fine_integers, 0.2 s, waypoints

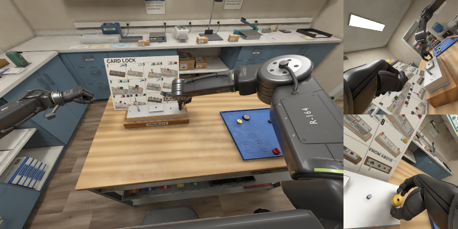R 604 -103 92, -1 0 -100, 89 -45 -1, 36, tips 12 15 104, 20 63 105, 6 64 105, -9 34 54, -18 34 48. L 597 321 170, 29 -62 -73, -24 69 -68, 0, tips 29 -54 85, 17 -35 54, 4 -34 54, -8 -32 49, -19 -32 46. Base. Head -5 48. Camera 133 -5 553, 66 -6 -75, -9 -100 0
60441,-10256,9224,-26722,-16428,55,3618,1234,1482,10402,2022,6350,10520,558,6369,10540,-875,3372,5449,-1834,3353,4848,59746,32091,17042,-5007,27131,-10544,0,2935,-5448,8549,1685,-3474,5355,442,-3399,5367,-822,-3178,4918,-1871,-3169,4600,0,0,0,-859,8377

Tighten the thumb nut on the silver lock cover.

60445,-10353,9259,-25355,-18477,85,3652,1224,1474,10388,2018,6311,10517,555,6361,10544,-874,3370,5581,-1806,3319,4945,59754,32091,17036,-5006,27133,-10536,0,2895,-5520,8541,1689,-3472,5344,442,-3401,5360,-837,-3197,4969,-1827,-3116,4592,0,12,0,-861,8377
